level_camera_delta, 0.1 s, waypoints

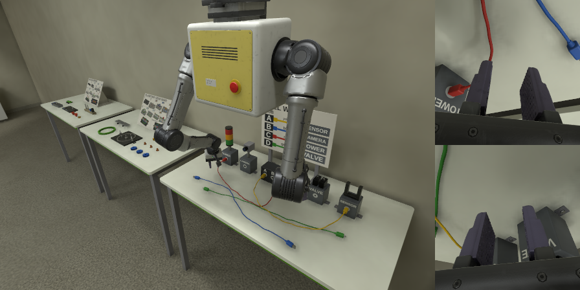R 345 783 925, 21 98 3, -16 0 99, 35. L -70 783 1241, -2 98 21, -99 0 -13, 35. Base. Camera 876, -3 47 88, 100 6 0

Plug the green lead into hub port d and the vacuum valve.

R521499467500515500500 L496499486500482500500 B500500500
